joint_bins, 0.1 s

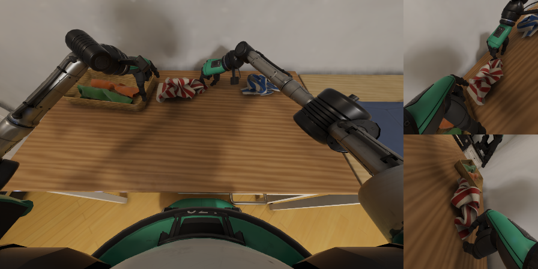R joints 71 15 -59 48 92 -53 -74, 677 -30 854, 31 10 -95, 13 98 15, 13, tips 15 27 124, 15 67 125, 6 43 74, -10 40 66, -21 40 59. L joints 45 51 -35 116 45 -73 30, 538 188 949, 10 -3 -99, -96 26 -10, 72, tips 15 12 123, 15 -106 123, 6 -44 74, -10 -40 66, -21 -39 60. Torso joints 247. Base. Head 0 52. Camera 125 0 1284, 52 0 -86, 0 -100 0

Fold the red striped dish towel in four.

127 127 128 126 128 129 126 35 128 128 128 128 128 128 128 128 128 128 128 128 128 128 128 128 128 128 128 128 128 128 190 128 128 128 128 128 128 128 128 128 128 128 128 128 128 128 128 128 128 128 128 128
